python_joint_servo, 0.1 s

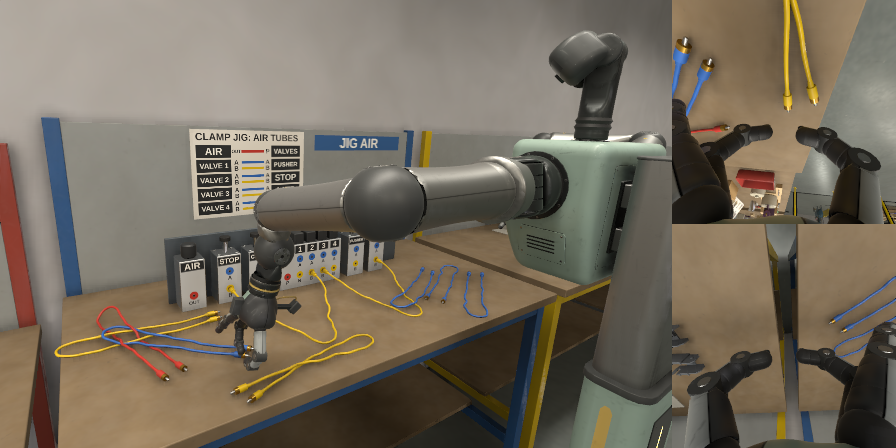R joints 151 77 -147 114 -83 9 32, 433 -464 186, 9 0 -100, 0 100 0, 24, tips 0 -22 129, 23 100 132, 0 20 130, -23 99 132. L joints 80 103 -93 105 -74 -16 90, 317 661 70, 6 26 -96, -100 4 -6, 24, tips 0 22 129, 23 -102 129, 0 -20 130, -23 -102 129. Torso joints 763. Base. Camera -342 900 527, 80 -55 -25, -55 -83 4
right.servo_j([2.636, 1.341, -2.574, 1.991, -1.456, 0.153, 0.553])
right.gripper.move(0.024)
right.move_thumb(0.000, -0.022, 0.129)
right.move_index(0.023, 0.100, 0.132)
right.move_middle(0.000, 0.020, 0.130)
right.move_ring(-0.023, 0.099, 0.132)
left.servo_j([1.405, 1.804, -1.624, 1.838, -1.292, -0.283, 1.563])
left.gripper.move(0.024)
left.move_thumb(0.000, 0.022, 0.129)
left.move_index(0.023, -0.102, 0.129)
left.move_middle(0.000, -0.020, 0.130)
left.move_ring(-0.023, -0.102, 0.129)
torso.move(0.763)
base.move(0.000, 0.000, 0.000)

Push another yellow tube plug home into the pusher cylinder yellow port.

right.move_index(0.023, 0.103, 0.128)
right.move_middle(0.000, 0.020, 0.131)
right.move_ring(-0.023, 0.103, 0.128)
left.servo_j([1.400, 1.802, -1.630, 1.831, -1.280, -0.282, 1.553])
